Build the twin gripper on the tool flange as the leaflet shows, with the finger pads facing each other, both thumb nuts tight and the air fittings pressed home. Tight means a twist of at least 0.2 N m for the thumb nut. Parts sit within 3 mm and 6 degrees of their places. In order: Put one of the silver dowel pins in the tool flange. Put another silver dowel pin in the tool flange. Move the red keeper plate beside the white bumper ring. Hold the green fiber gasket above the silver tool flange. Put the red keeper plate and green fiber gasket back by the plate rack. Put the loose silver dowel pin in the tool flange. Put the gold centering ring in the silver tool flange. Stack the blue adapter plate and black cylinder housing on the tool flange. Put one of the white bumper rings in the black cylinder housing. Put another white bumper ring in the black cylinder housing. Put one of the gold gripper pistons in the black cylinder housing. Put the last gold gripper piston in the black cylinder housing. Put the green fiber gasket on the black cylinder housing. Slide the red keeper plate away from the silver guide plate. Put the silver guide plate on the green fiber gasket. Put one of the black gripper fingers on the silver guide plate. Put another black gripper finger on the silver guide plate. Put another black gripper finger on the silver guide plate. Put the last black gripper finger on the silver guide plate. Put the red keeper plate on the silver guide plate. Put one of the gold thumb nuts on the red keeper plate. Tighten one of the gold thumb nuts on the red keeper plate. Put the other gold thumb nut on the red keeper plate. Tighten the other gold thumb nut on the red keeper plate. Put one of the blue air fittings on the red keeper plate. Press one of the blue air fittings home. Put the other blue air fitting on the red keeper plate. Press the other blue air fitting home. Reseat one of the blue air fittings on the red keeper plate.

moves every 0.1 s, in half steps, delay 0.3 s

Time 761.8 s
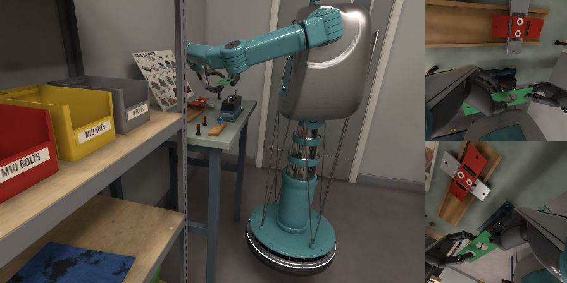C522 R525549584469516406512598513000t515542623i523547624m506548624e585504677 L514548565589515543512401508029t515475624i524431625m506431625e523515491

Lt500496500i500504500m500505500
Lt500496500i500504500m500505500
Lt500496500i500504500m500505500
Lt500496500i500504500m500505500
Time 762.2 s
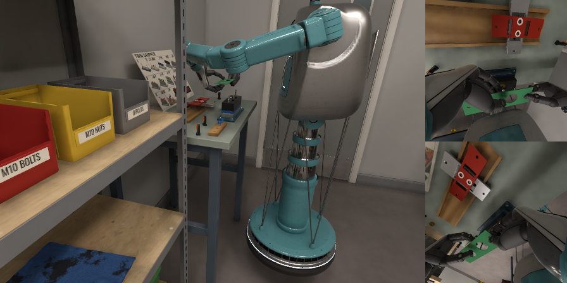C522 R525549584469516406512598513000t515542623i523547624m506548624e585504677 L514548565589515543512401508017t515469624i524437625m506438625e523515491

Rt503523489m498482487 Lt500496500i500504500m500505500
Lt500496500i500504500m500505500
Lt500496500i500505500m500505500
Lt500495500i500505500
